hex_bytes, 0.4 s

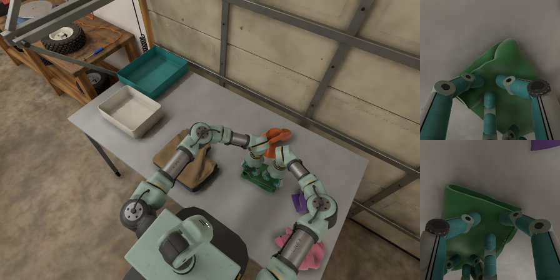R 311 1097 503, 0 100 0, -59 0 -80, 32, tips 0 -24 147, 21 12 146, -20 12 146. L 213 1111 567, 0 100 0, 60 0 80, 21, tips 0 18 145, 15 -10 146, -17 -10 146. Base. Camera 1959, 0 83 56, 100 0 0

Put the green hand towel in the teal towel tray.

7FA85F84E800800800C5E800800800800800800800800800800800800800800800D66800800800800800800800800800800800800
